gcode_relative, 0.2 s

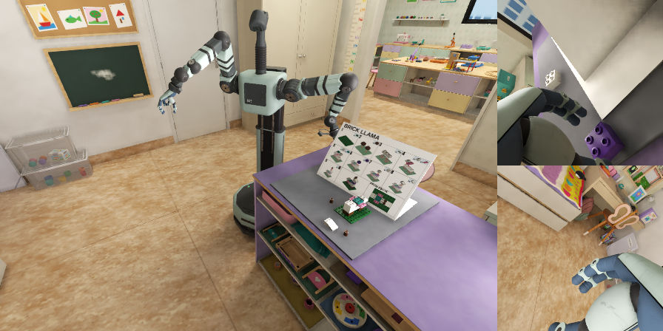R 523 -302 332, 0 0 -100, 50 -87 0, 47, tips 13 9 104, 20 69 105, 5 69 105, -8 34 55. L 82 517 46, 0 0 -100, -39 -92 0, 53, tips 12 -8 104, 19 -73 106, 5 -72 105, -8 -34 55. Base. Camera 1346 641 752, -73 -42 -55, -48 88 -3

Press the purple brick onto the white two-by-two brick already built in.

T1 G91 G1 X0.0 Y0.0 Z0.0 A0.0 B0.0 C0.0 S47.4
T2 G91 G1 X0.2 Y-0.1 Z-9.4 A0.0 B0.0 C0.0 S48.2
T2 M100 (thumb) 0.1 -2.8 -0.2
T2 M100 (index) 0.0 1.9 -0.1
T2 M100 (middle) 0.0 1.5 -0.2
